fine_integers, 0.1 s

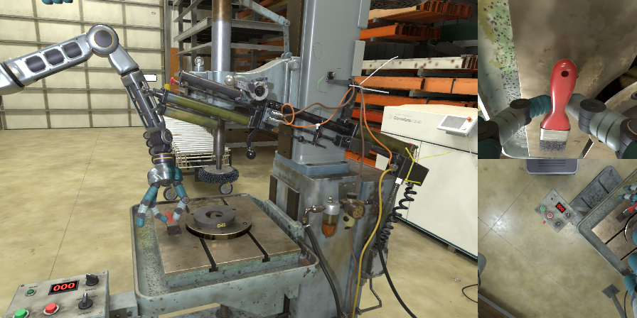R 550 56 832, 0 0 -100, 0 100 0, 202, tips 0 -119 232, 37 116 235, 0 116 235, -37 116 235. L 561 590 44, 28 -24 -93, 64 77 -1, 16, tips 0 26 231, 37 -125 232, 0 -18 231, -37 -125 232. Camera 1340 -416 648, -40 88 -26, 91 42 3
54990,5636,83223,4,-31397,23,20170,0,-11906,23206,3685,11640,23471,0,11640,23470,-3685,11640,23470,56087,58951,4372,9481,26115,-1907,1647,0,2642,23064,3685,-12453,23233,0,-1836,23134,-3685,-12458,23178

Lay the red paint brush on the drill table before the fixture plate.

54992,5643,83220,11,-31390,17,20170,0,-11901,23209,3685,11633,23473,0,11633,23473,-3685,11633,23473,56022,58946,3956,9413,26118,-1828,187,0,913,22440,3685,-12448,23238,0,935,21840,-3685,-12445,23189
